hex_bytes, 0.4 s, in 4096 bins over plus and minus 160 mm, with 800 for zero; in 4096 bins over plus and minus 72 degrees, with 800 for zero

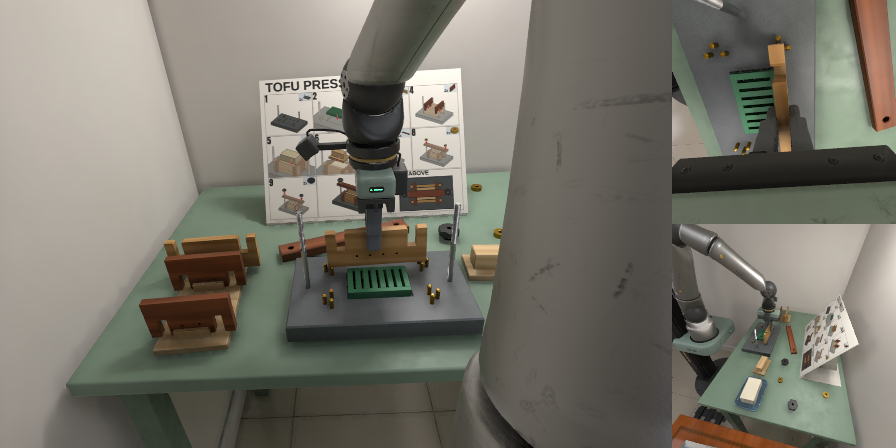R 38 307 480, -1 100 0, 0 0 100, 11. Base. Camera 1156, -3 50 87, 100 6 0

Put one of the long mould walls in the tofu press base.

8128038037FF8007F9FF4800800800
